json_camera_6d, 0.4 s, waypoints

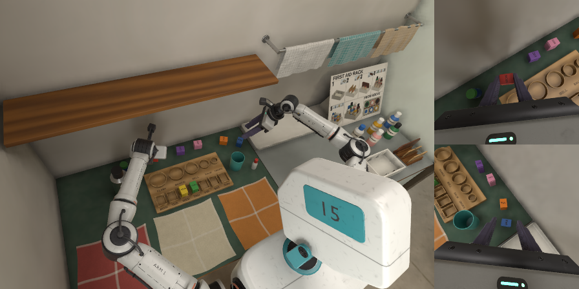R 138 -63 1237, -58 38 72, 29 -73 61, 57. L -270 46 1122, -12 13 98, 99 5 11, 37. Base. Camera 1792, 12 -61 -79
{"right": {"position": [0.138, -0.063, 1.237], "rotation": [-0.764, -0.564, -0.314, 0.289, -0.734, 0.615], "gripper": 0.057}, "left": {"position": [-0.270, 0.046, 1.122], "rotation": [0.031, -0.991, 0.133, 0.993, 0.047, 0.112], "gripper": 0.037}, "base": [0.000, 0.000, 0.000]}

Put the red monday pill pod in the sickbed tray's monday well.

{"right": {"position": [0.138, -0.063, 1.238], "rotation": [-0.764, -0.564, -0.314, 0.290, -0.734, 0.614], "gripper": 0.057}, "left": {"position": [-0.250, 0.098, 1.081], "rotation": [0.423, -0.898, 0.119, 0.899, 0.400, -0.176], "gripper": 0.032}, "base": [0.000, 0.000, 0.000]}
